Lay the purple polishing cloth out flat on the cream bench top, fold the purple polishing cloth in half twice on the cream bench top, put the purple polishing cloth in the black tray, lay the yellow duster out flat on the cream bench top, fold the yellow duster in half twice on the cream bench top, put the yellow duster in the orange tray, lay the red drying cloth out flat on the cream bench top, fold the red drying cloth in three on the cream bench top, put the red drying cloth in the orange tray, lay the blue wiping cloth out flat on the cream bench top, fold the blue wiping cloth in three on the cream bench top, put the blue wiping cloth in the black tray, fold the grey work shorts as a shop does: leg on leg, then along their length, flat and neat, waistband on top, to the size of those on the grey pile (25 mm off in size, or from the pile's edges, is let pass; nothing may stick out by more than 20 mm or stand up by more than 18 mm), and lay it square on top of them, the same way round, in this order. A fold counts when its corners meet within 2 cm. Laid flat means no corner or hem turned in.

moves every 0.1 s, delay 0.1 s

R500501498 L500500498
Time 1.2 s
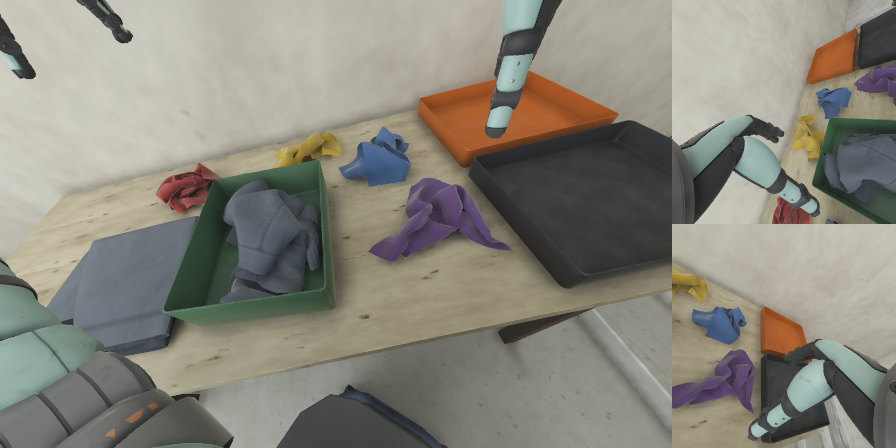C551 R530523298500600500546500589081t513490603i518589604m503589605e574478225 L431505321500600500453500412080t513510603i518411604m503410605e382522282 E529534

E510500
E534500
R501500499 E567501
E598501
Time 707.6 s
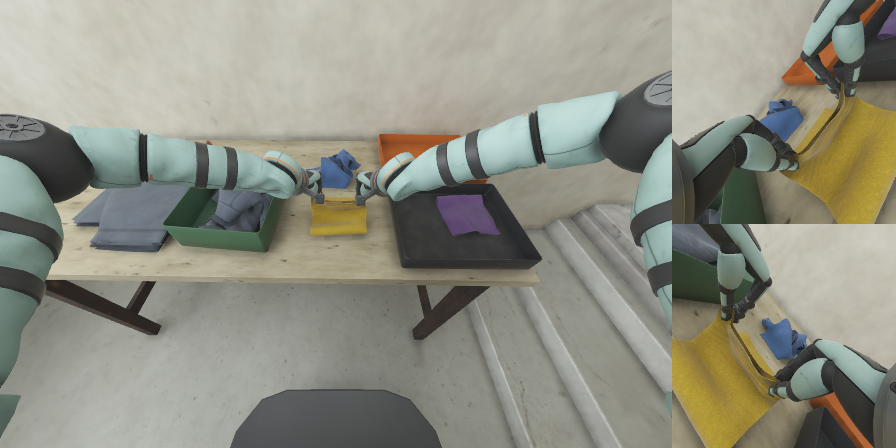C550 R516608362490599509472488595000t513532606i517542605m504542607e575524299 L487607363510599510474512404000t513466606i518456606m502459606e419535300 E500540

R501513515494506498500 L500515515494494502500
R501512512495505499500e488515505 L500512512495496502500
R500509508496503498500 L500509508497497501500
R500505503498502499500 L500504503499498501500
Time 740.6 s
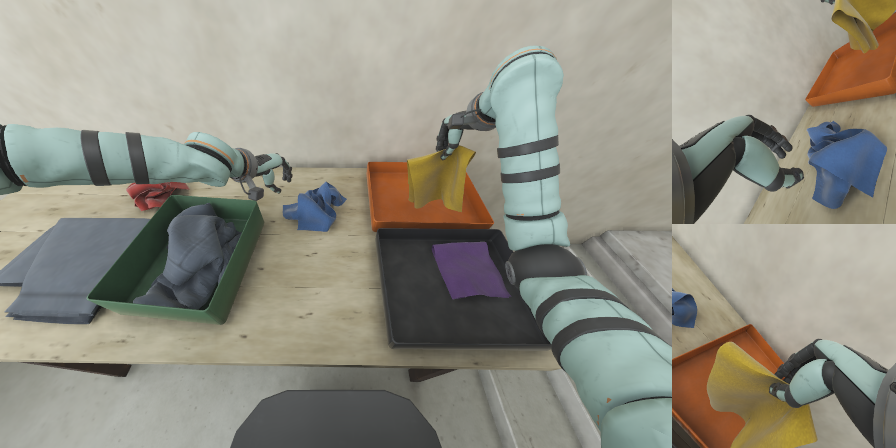C550 R562572364500600500492500600001t513532603i518546605m503546604e583581293 L467590358513597523452526416025t513479604i518442606m504442605e395528286 E500540

hold
hold
hold
hold
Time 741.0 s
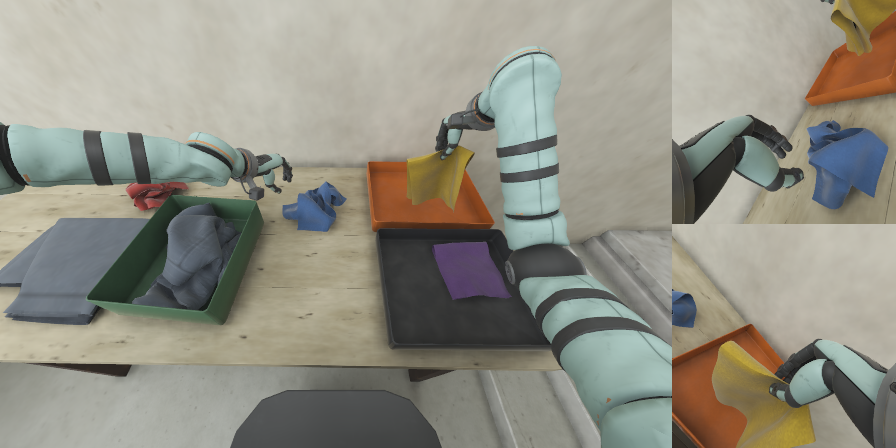C550 R561573364500600499492501600001t513532603i518546605m503546604e583581292 L467590358513597522452526416025t513479604i518442606m504442605e395528285 E500540

hold
hold
hold
hold
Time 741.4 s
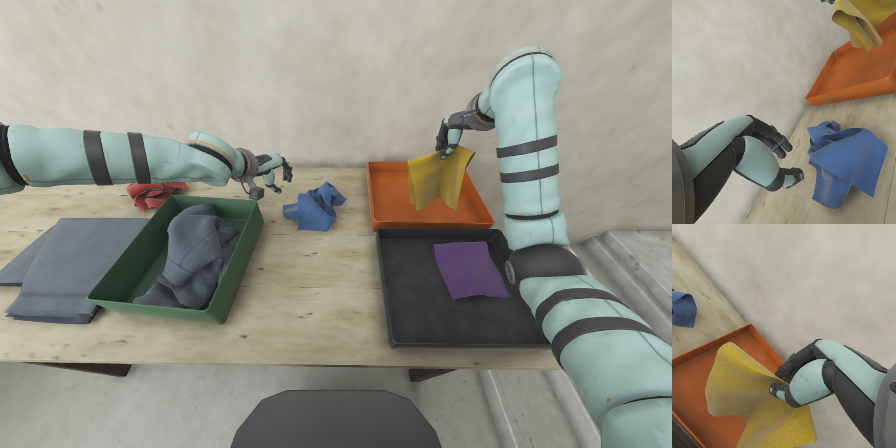C550 R562573364500600499492501600001t513532603i518546605m503546604e583581292 L467590358513597522452526416025t513479604i518442606m504442605e395528285 E500540

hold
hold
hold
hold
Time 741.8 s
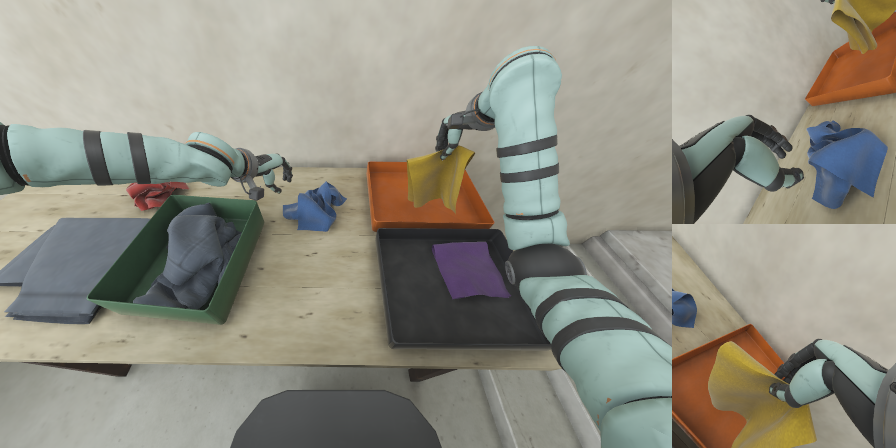C550 R562573364500600499492501600001t513532603i518546605m503546604e583581292 L467590358513597522452526416025t513479604i518442606m504442605e395528285 E500540

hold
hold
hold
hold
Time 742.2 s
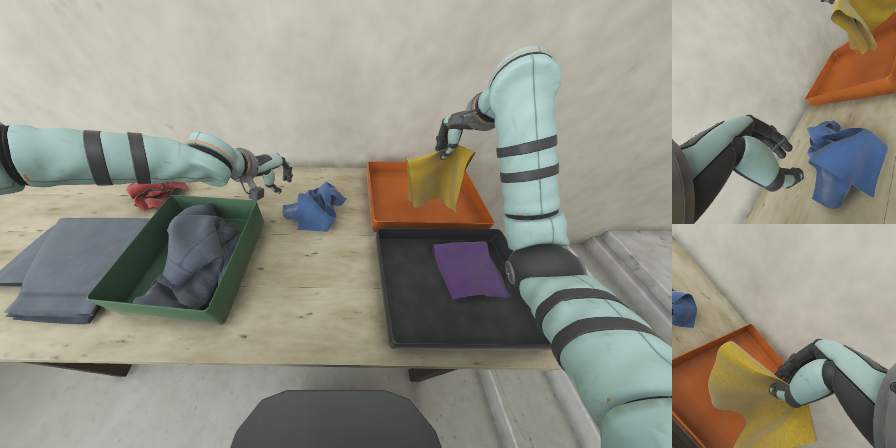C550 R562573364500600499492501600001t513532603i518546605m503546604e583581292 L467590358513597522452526416025t513479604i518442606m504442605e395528285 E500540

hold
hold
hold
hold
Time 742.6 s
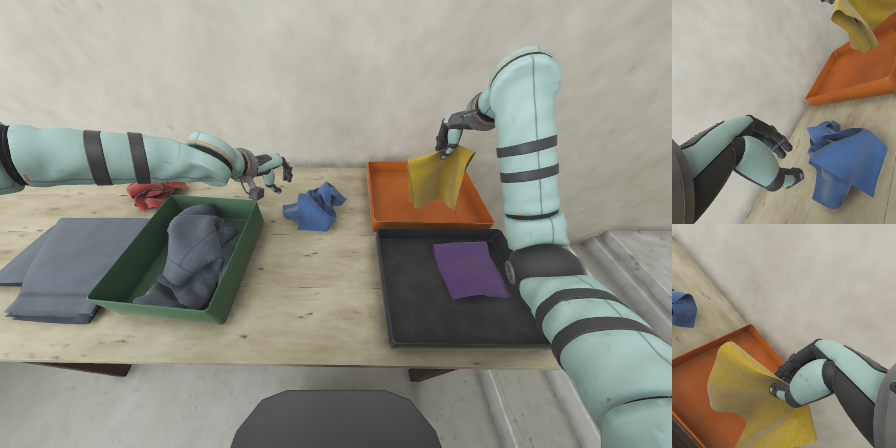C550 R562573364500600499492501600001t513532603i518546605m503546604e583581292 L467590358513597522452526416025t513479604i518442606m504442605e395528285 E500540

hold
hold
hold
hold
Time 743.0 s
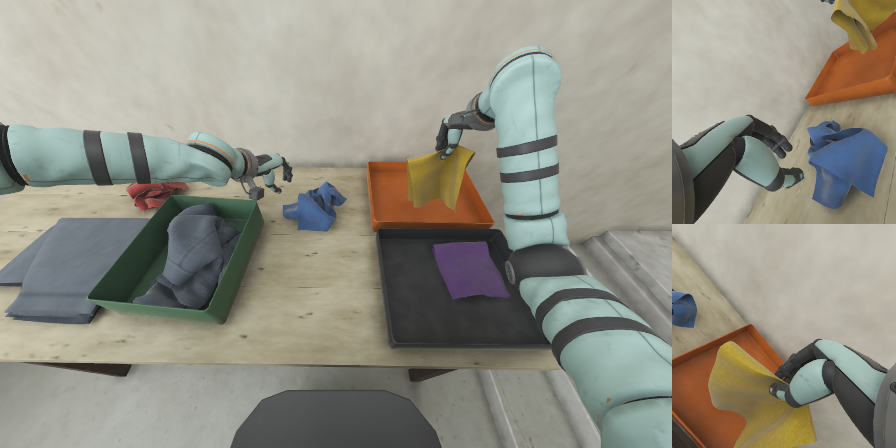C550 R562573364500600499492501600001t513532603i518546605m503546604e583581292 L467590358513597522452526416025t513479604i518442606m504442605e395528285 E500540

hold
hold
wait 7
R500499499 L500500499
L500499499
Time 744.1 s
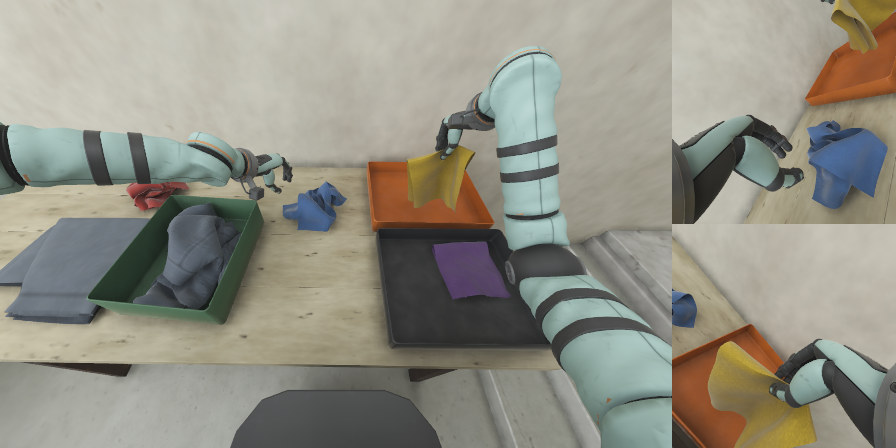C550 R562573364500600499492501600001t513532603i518546605m503546604e583581292 L467590358513597522452526416025t513479604i518442606m504442605e395528285 E500540

R500499498e500503505 Le499502500
Re500506509 L500499498e498504500
Re500507512 Le497506500
Re501506513 Le497506500
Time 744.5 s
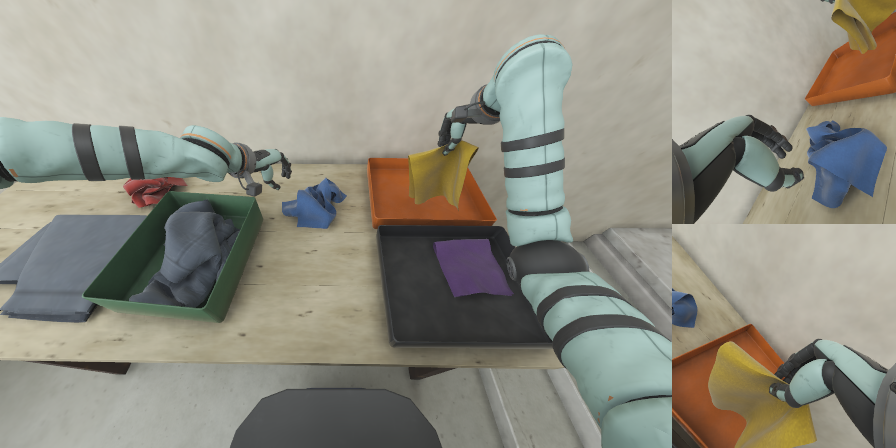C551 R561569362500600499492501600001t513532603i518546605m503546604e583579293 L466587356513597522452526416025t513479604i518442606m504442605e395526284 E500540

Re503507513 Le497508500
Re504506514 Le497510500
Re506505514 Le497511500
Re508503512 L500500499e497512500
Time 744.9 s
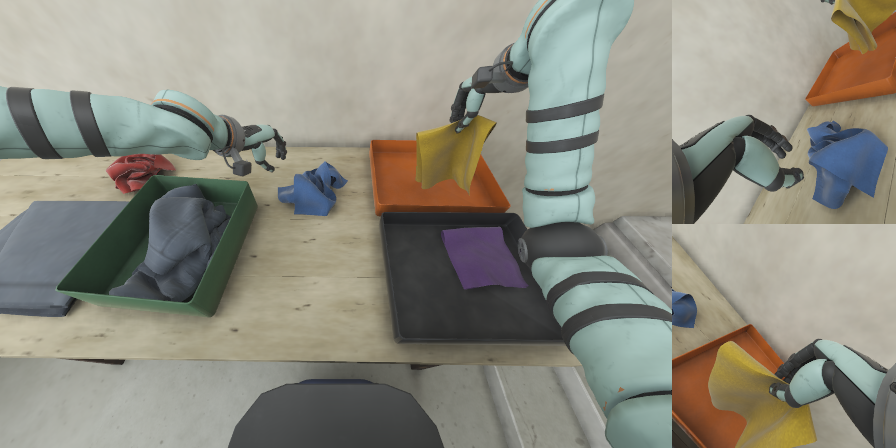C554 R561557356500600499492501600001t513532603i518546605m503546604e585571293 L466574350513597523452526416025t513479604i518442606m504442605e392519277 E500540

Re508502510 Le497511501
R500500499e507501508 L501501499e498510501
Re506501506 Le499509502
R500501498e504501505 L500501499e499506501
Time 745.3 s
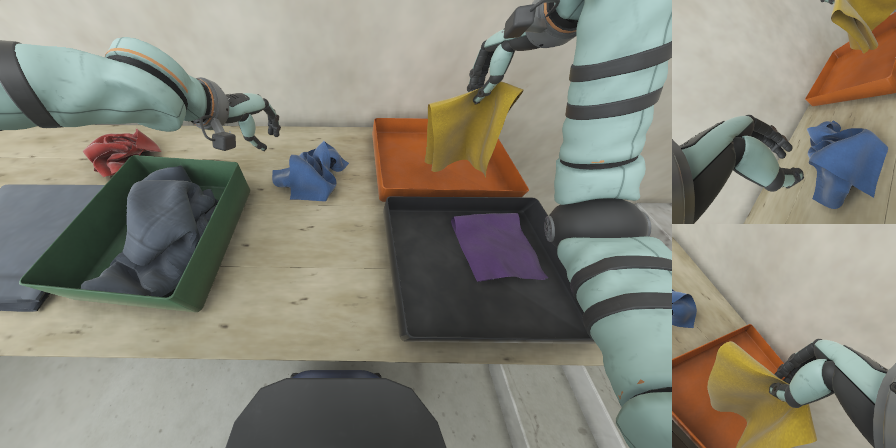C557 R562548351500600499492501600001t513532603i518546605m503546604e588563291 L467566345513597523452526416025t513479604i518442606m504442605e391514272 E500540

hold
hold
hold
hold
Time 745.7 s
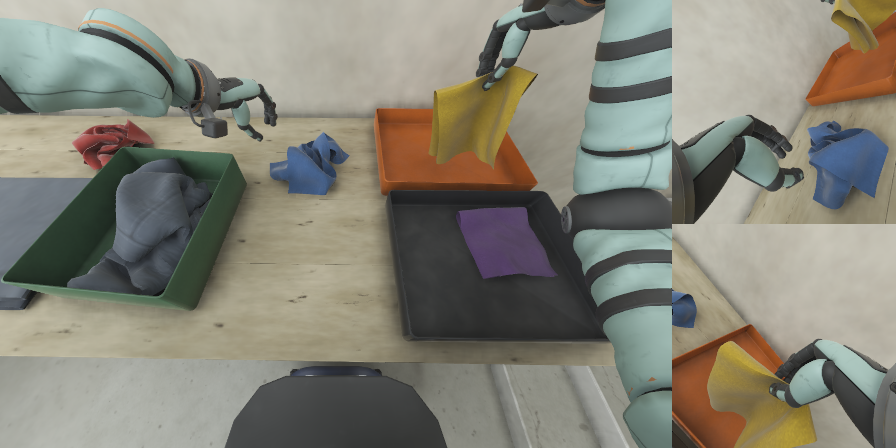C558 R562545349500600500492500600001t513532603i518546605m503546604e590560290 L467562343513597523452526416025t513479604i518442606m504442605e391512270 E500540

hold
hold
hold
hold
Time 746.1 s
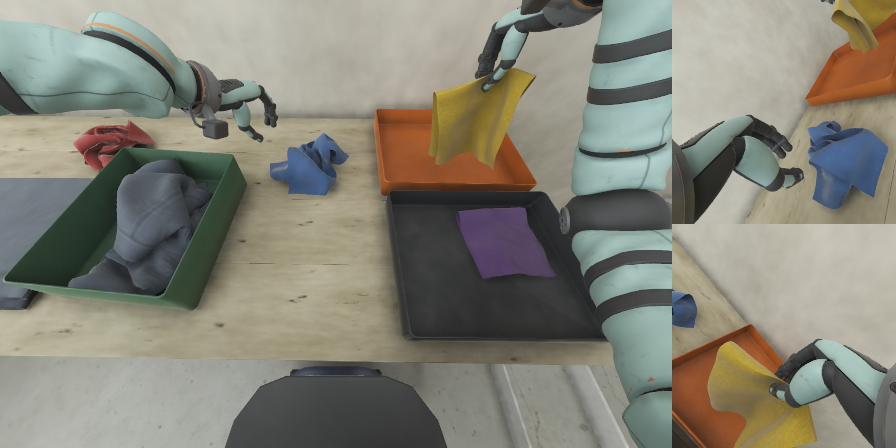C557 R561545349500600499492501600001t513532603i518546605m503546604e590560290 L467563343513597522452526416025t513479604i518442606m504442605e391512270 E500540

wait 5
R504503501
R509505503e502502498
R514508505500501500500e507502496
R518510506500502500500e508503495
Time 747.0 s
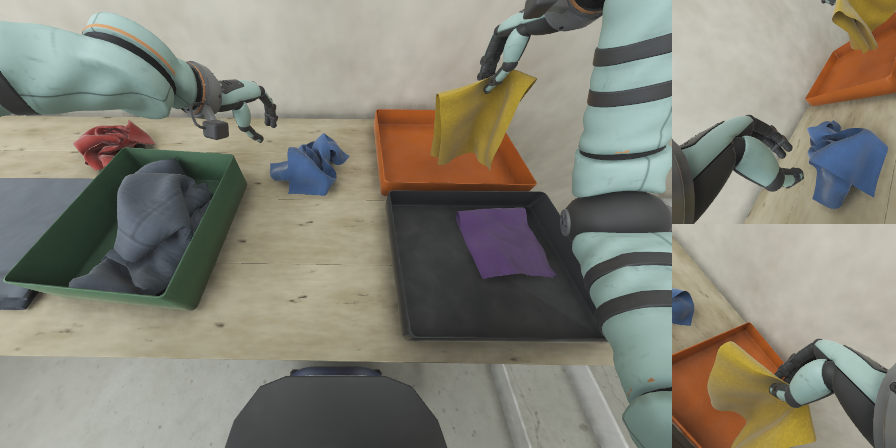C557 R564547350500600499492501600001t513532603i518546605m503546604e590561290 L467563343513597522452526416025t513479604i518442606m504442605e391512270 E500540

R519511507e508504495
R518511507501501500500
R519511507
R519511508500501500500
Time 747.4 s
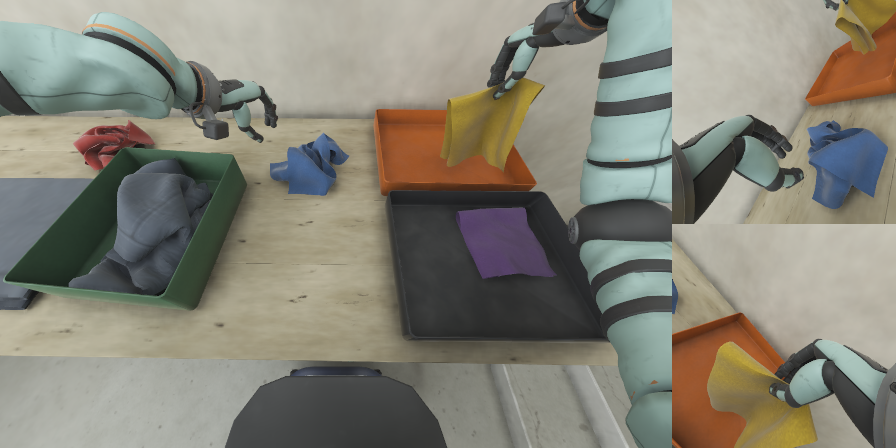C557 R572552354500600500494500600001t513532603i518546605m503546604e594563287 L467563343513597522452526416025t513479604i518442606m504442605e391512270 E500540

R517511506
R513512504500501499500
R510512503
R508513502
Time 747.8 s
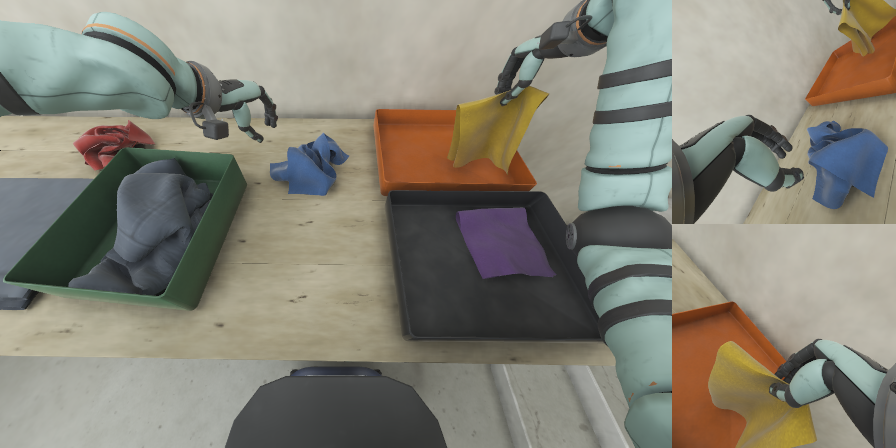C557 R579556357500600499495501600001t513532603i518546605m503546604e595566286 L467563343513597522452526416025t513479604i518442606m504442605e391512270 E500540

R508513501499500500500
R508512501
R508512502
R506511503
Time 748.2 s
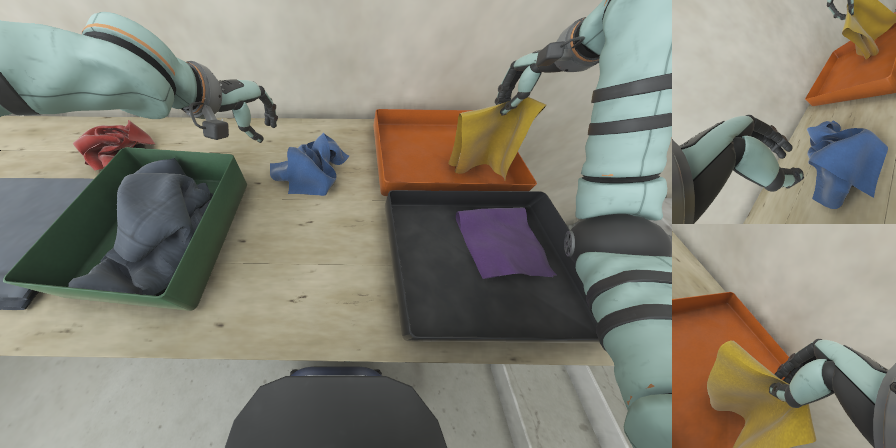C557 R583562358500600498495502600001t513532603i518546605m503546604e596568285 L467563343513597522452526416025t513479604i518442606m504442605e391512270 E500540

R503510504
R501510505
R500510505
R500509505
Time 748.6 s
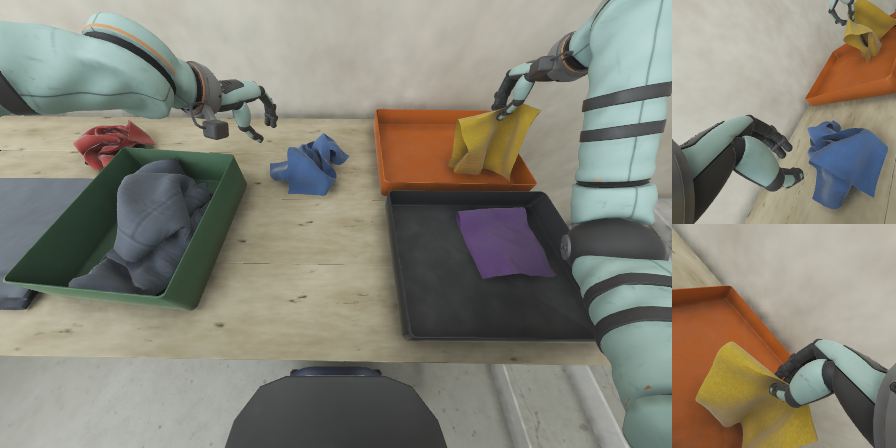C557 R584566361500600498495502600001t513532603i518546605m503546604e595570284 L467563343513597522452526416025t513479604i518442606m504442605e391512270 E500540

R500509505
R500509505
R499510506
R499511508
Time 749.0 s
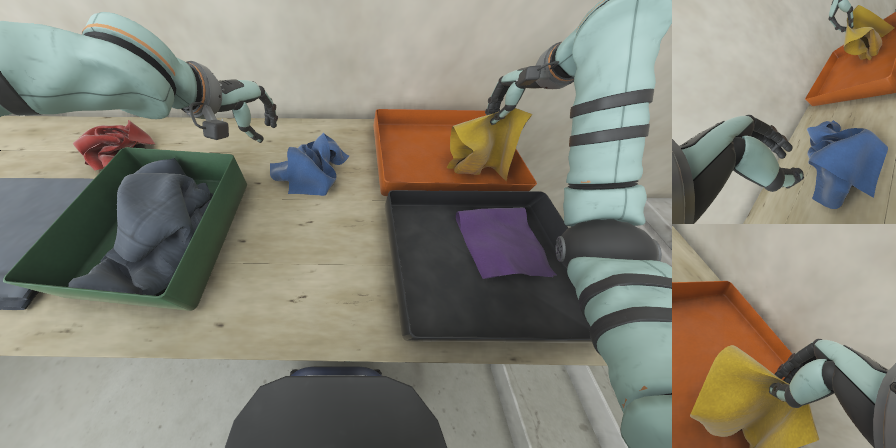C557 R585570364500600498495502600001t513532603i518546605m503546604e594571284 L467563343513597522452526416025t513479604i518442606m504442605e391512270 E500540

R500511509
R500511510
R500511510
R499511510
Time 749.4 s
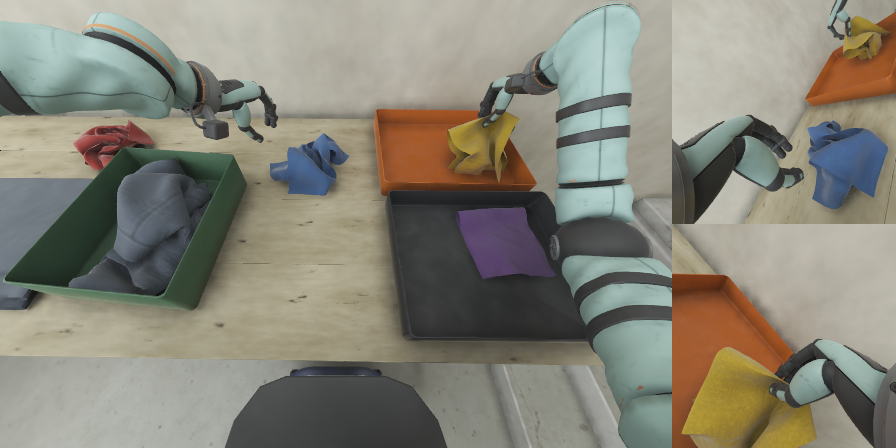C557 R584575368500600498495502600001t513532603i518546605m503546604e593571285 L467563343513597522452526416025t513479604i518442606m504442605e391512270 E500540

R499510509
R500510509
R500510510
R501510510
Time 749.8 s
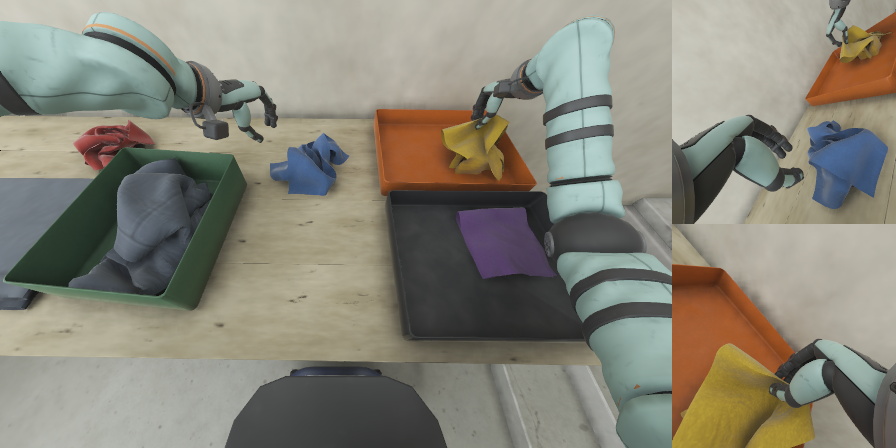C557 R584580373500600498495502600001t513532603i518546605m503546604e591571286 L467563343513597522452526416025t513479604i518442606m504442605e391512270 E500540

R501510510
R500510510
R500510509
R499509509
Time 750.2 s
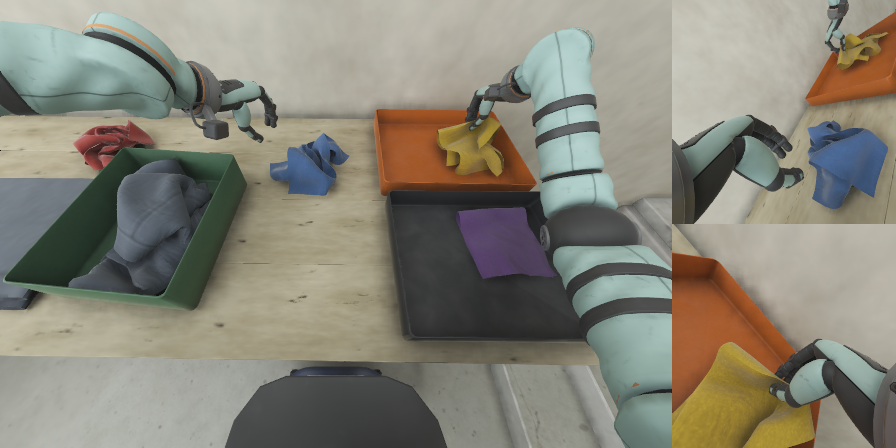C557 R585584378500600498495502600001t513532603i518546605m503546604e588569288 L467563343513597522452526416025t513479604i518442606m504442605e391512270 E500540

R499509510
R499509510
R500507509
R500506508
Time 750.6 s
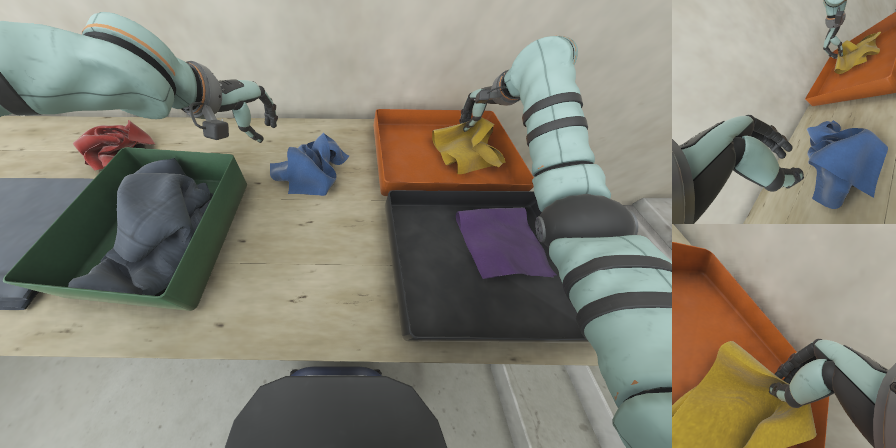C557 R584588383500600498495502600001t513532603i518546605m503546604e585566290 L467563343513597522452526416025t513479604i518442606m504442605e391512270 E500540

R500505508
R499505508
R499505508
R500505507
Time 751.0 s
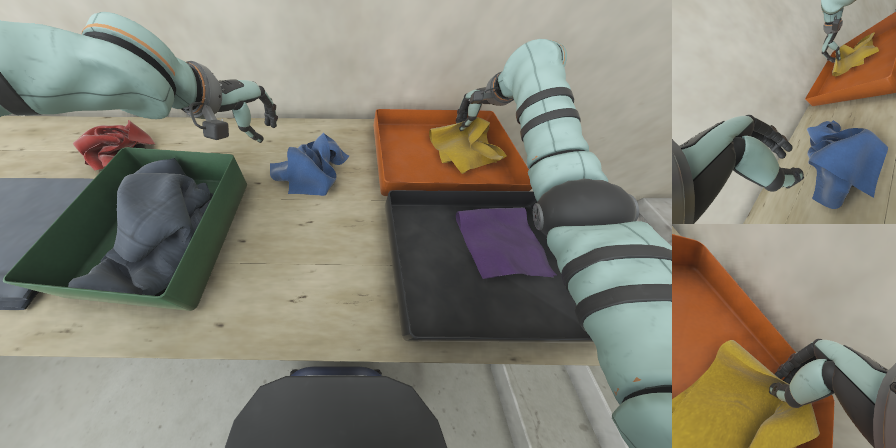C557 R584591388500600498495502600001t513532603i518546605m503546604e581559294 L467563343513597522452526416025t513479604i518442606m504442605e391512270 E500540

R500504506
R500503504
hold
hold
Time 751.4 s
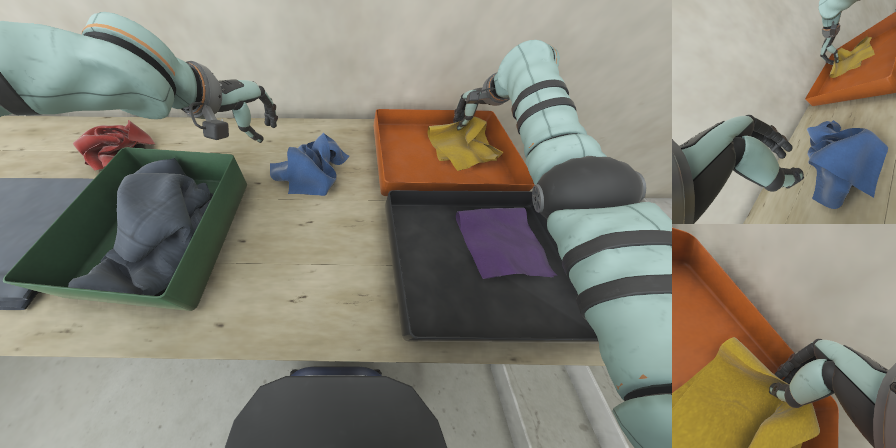C557 R584592390500600498495502600001t513532603i518546605m503546604e578554296 L467563343513597522452526416025t513479604i518442606m504442605e391512270 E500540

hold
hold
hold
R499500497
R499500496
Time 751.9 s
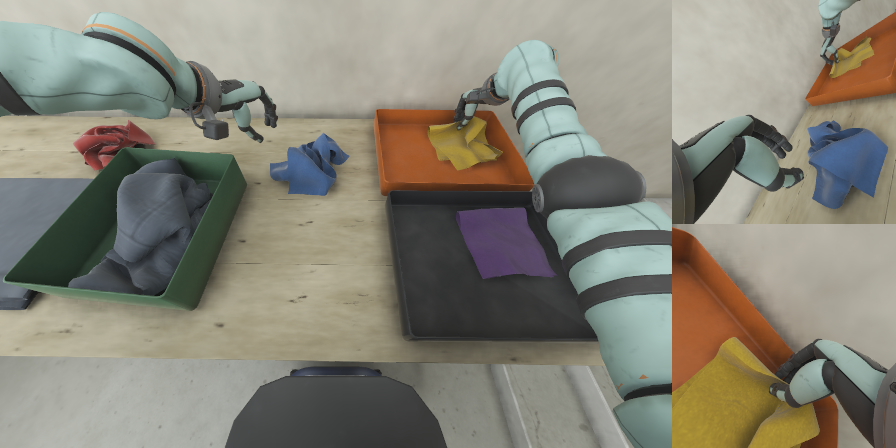C557 R584592390500600498495502600001t513532603i518546605m503546604e578554296 L467563343513597522452526416025t513479604i518442606m504442605e391512270 E500540

hold
hold
hold
hold
R500497496
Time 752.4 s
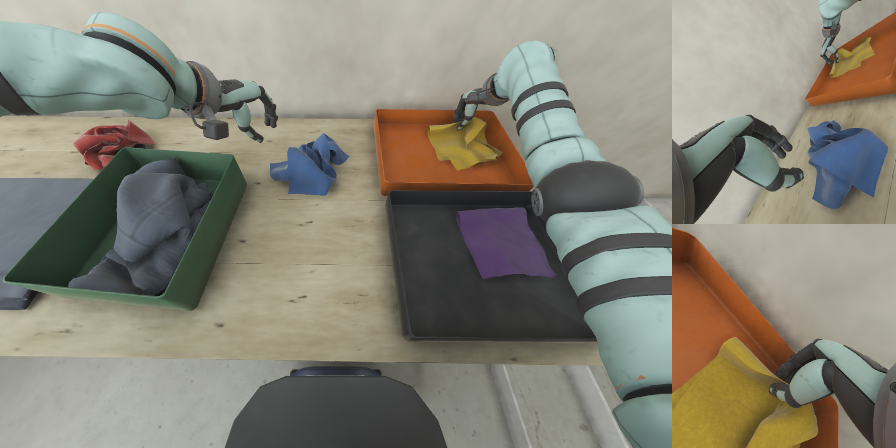C557 R584592390500600498495502600001t513532603i518546605m503546604e578555295 L467563343513597522452526416025t513479604i518442606m504442605e391512270 E500540

R500494494
R500492491
R500491488499500500500
R499489487
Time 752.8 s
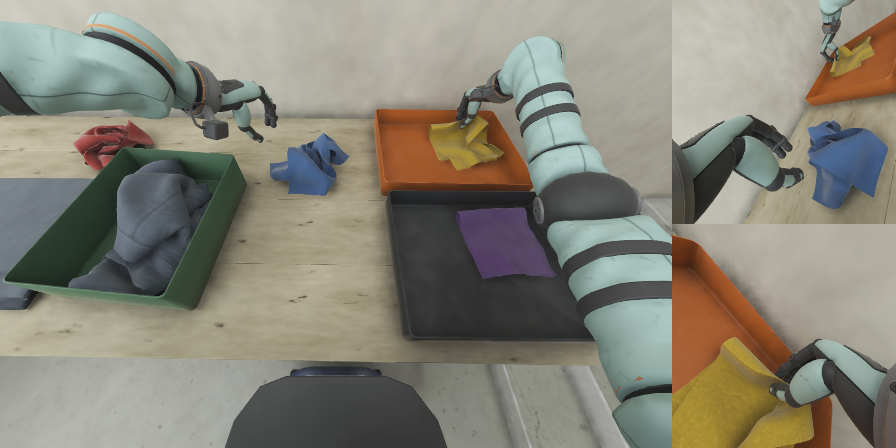C557 R584589388501600498496502600001t513532603i518546605m503546604e581558294 L467563343513597522452526416025t513479604i518442606m504442605e391512270 E500540

R499488488
R500489488
R500489488
R499487488
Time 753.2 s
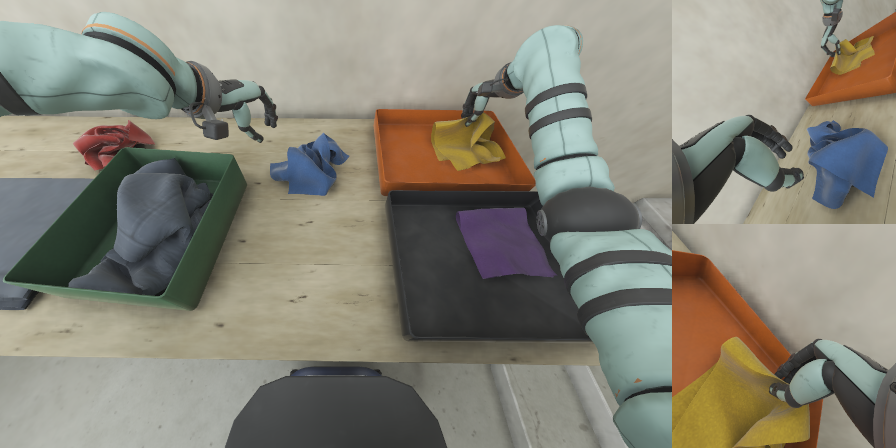C557 R584584383501600498496502600001t513532603i518546605m503546604e584563292 L467563343513597522452526416025t513479604i518442606m504442605e391512270 E500540

R499486488
R498484488
R498483486
R499482485
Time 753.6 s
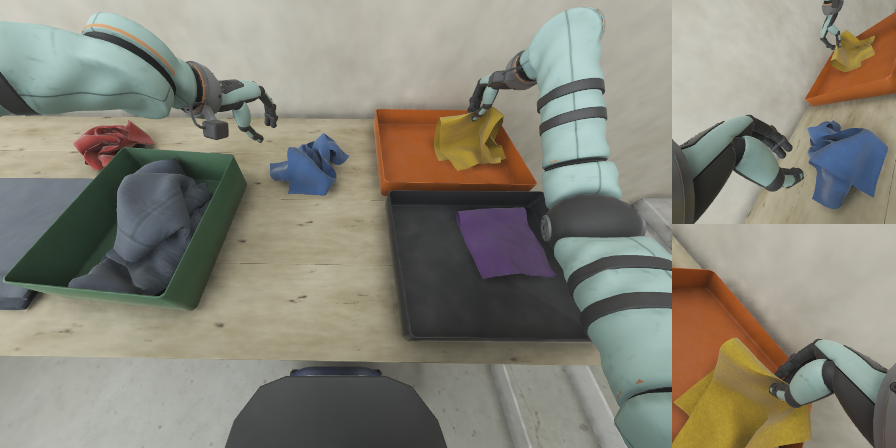C557 R584577378501600498496502600001t513532603i518546605m503546604e587565290 L467563343513597522452526416025t513479604i518442606m504442605e391512270 E500540

R499481485
R499482486
R498482487
R495482487
